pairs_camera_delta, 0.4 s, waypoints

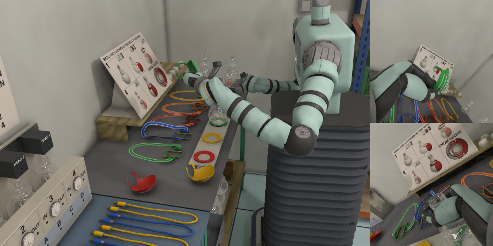R 125 -100 1589, -54 59 -60, -80 -15 58, 0, tips 14 31 103, 21 39 105, 5 32 91. L 41 -175 1284, 27 -34 90, 96 9 -25, 0, tips 12 -32 104, 18 -40 105, 6 -41 104. Base. Camera 1596, -5 -88 -47

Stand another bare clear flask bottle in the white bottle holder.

R: position x=+0 y=+0 z=+0 rotation rx=+0.2 ry=-0.2 rz=-0.3 grip=+40 thumb thumb_x=-2 thumb_y=-26 thumb_z=+0 index index_x=-2 index_y=+32 index_z=-2 middle middle_x=-1 middle_y=+30 middle_z=+13 | L: position x=+1 y=-1 z=+0 rotation rx=+0.2 ry=-0.2 rz=-0.1 thumb thumb_x=+3 thumb_y=-21 thumb_z=-9 index index_x=-2 index_y=+12 index_z=-5 middle middle_x=-2 middle_y=+11 middle_z=-7 | base forward=+0 left=+0 turn_left=+0.1
